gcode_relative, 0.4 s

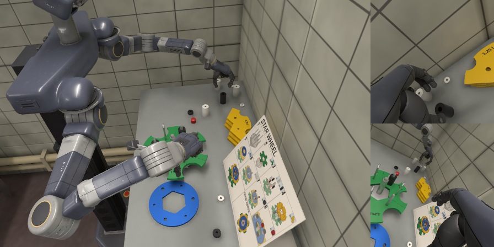R 370 -297 315, 10 19 -98, 46 86 21, 96, tips 15 -12 123, 24 106 124, 6 106 126, -10 40 66, -21 39 60. L 576 291 147, 0 -1 -100, -100 -1 0, 50, tips 15 -14 124, 24 -79 125, 6 -79 126, -10 -40 66, -21 -39 59. Base. Camera 390 -835 974, -2 72 -69, 100 -5 -7

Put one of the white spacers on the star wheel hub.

T1 G91 G1 X0.0 Y0.4 Z0.1
T2 G91 G1 X58.9 Y58.3 Z-15.3 A0.0 B0.0 C15.4 S50.0
